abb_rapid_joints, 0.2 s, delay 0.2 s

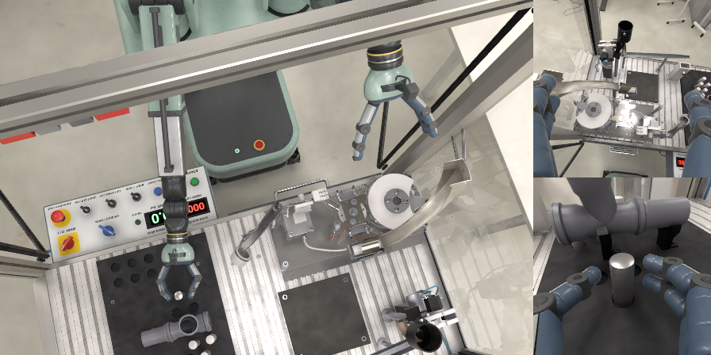R joints 13 59 145 1 14 88, 751 -335 854, 93 -22 -29, -22 -97 2, 43, tips 0 -31 146, 12 29 147, -12 29 147. L joints 3 134 113 0 -86 93, 615 196 1422, 75 3 -66, 8 -100 5, 126, tips 0 75 145, 12 -74 147, -12 -74 147. Torso joints 703. Camera 823 -123 2298, -22 8 -97, 27 96 2
T_ROB_R: MoveAbsJ [13.2,59.4,144.8,0.6,13.8,88.0], vmax, fine, tool0;
T_ROB_R: g_MoveTo 43.0;
T_ROB_R: Set_thumb [0.0,-30.8,145.9];
T_ROB_R: Set_index [11.5,29.3,146.7];
T_ROB_R: Set_middle [-11.5,29.3,146.6];
T_ROB_L: MoveAbsJ [2.8,134.1,112.7,0.4,-85.6,93.2], vmax, fine, tool0;
T_ROB_L: g_MoveTo 126.1;
T_ROB_L: Set_thumb [0.0,75.2,145.4];
T_ROB_L: Set_index [11.5,-74.1,146.5];
T_ROB_L: Set_middle [-11.5,-74.1,146.5];
Set_torso [703.3];

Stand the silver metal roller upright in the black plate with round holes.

T_ROB_R: MoveAbsJ [13.1,59.3,125.9,0.9,13.9,87.8], vmax, fine, tool0;
T_ROB_R: g_MoveTo 43.7;
T_ROB_R: Set_thumb [0.0,-31.9,145.8];
T_ROB_R: Set_index [11.5,30.1,146.6];
T_ROB_R: Set_middle [-11.5,30.1,146.6];
